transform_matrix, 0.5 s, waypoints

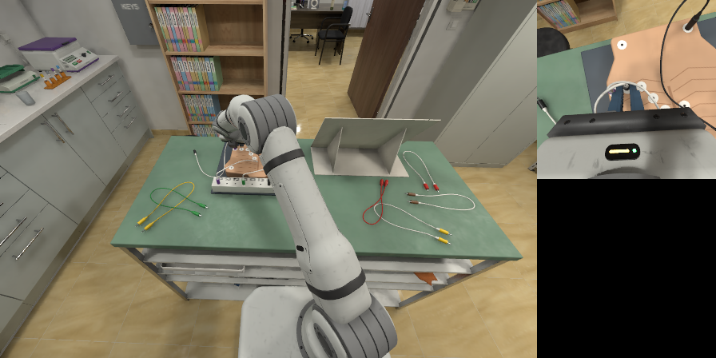R 763 278 88, 55 -11 -83, -20 -98 0, 11. Base. Head 0 48. Camera 3 150 690, 67 0 -74, 0 -100 0
matrix: 0.812 -0.195 0.550 0.763 -0.162 -0.981 -0.109 0.278 0.561 -0.001 -0.828 0.088; gripper: 0.011
base: 0.000 0.000 0.000
head: -0.001 0.838

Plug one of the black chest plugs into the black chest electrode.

matrix: 0.812 -0.195 0.550 0.761 -0.162 -0.981 -0.109 0.277 0.561 -0.001 -0.828 0.085; gripper: 0.000
